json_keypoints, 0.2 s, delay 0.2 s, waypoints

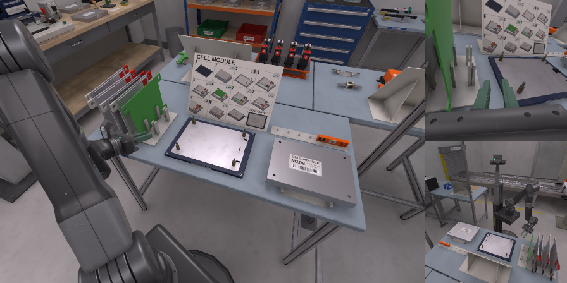R 440 -311 98, -1 -94 -33, -96 -9 28, 20. Base. Head -50 48. Camera -117 -61 667, 43 -51 -74, -77 -64 0
{"arm": {"points": [441.3, -197.7, 137.9, 459.4, -309.3, 92.7, 420.8, -312.8, 104.0]}, "base": [0.0, 0.0, 0.000], "head": [-0.871, 0.832]}

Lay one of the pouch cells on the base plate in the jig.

{"arm": {"points": [500.7, -150.5, 112.6, 549.7, -260.7, 99.2, 515.3, -270.5, 102.5]}, "base": [0.0, -1.0, 0.001], "head": [-0.860, 0.833]}
